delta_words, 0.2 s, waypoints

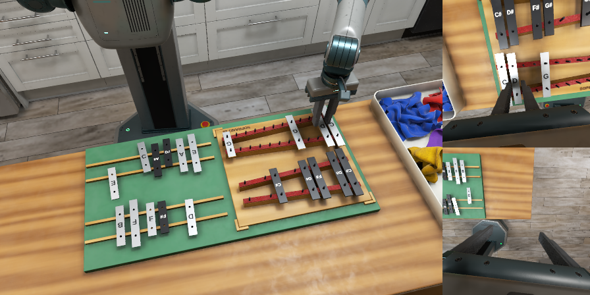R -658 586 577, 0 100 0, -100 0 -6, 128. L 275 852 691, 0 100 0, -98 0 -20, 27. Base. Camera 1727, -3 82 57, 100 3 0

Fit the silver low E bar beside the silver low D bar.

R right 0 tipaway 0 L left 23 up 19 near 4 tipaway 0 B500500500
